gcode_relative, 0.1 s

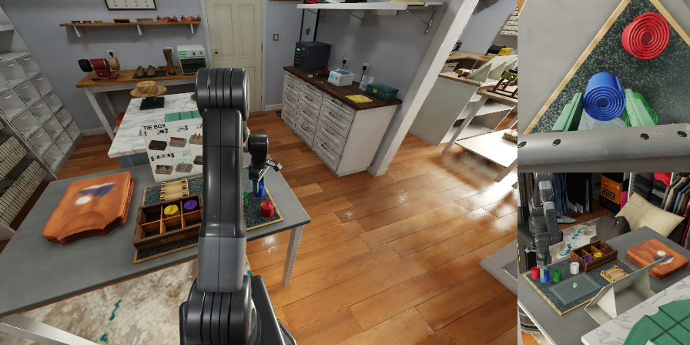R 527 -248 97, 0 0 -100, -70 72 0, 55. Base. Camera -88 -30 728, 72 -25 -65, -33 -94 0

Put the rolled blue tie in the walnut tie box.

G91 G1 X0.3 Y0.1 Z9.9 A0.0 B0.0 C0.0 S44.7
